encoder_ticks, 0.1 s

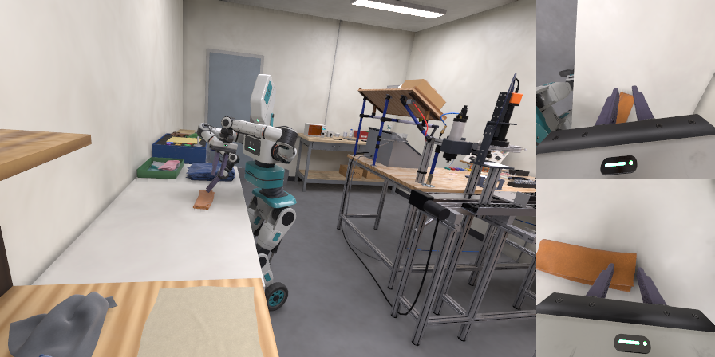R joints 101 16 -123 138 -132 90 152, 380 -109 852, 60 -12 -79, -35 -93 -13, 54. L joints 128 50 -107 107 -71 87 144, 456 223 1062, 18 -3 -98, 98 0 18, 30. Torso joints 331. Base. Camera 953 1465 1455, -52 -80 -29, -85 52 9
3195,2234,648,3614,542,3075,3777,54,3502,2615,827,3267,1239,3041,3692,30,331,0,0,2048

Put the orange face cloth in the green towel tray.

3191,2234,644,3607,536,3071,3774,54,3502,2615,827,3267,1239,3041,3692,30,331,0,0,2048
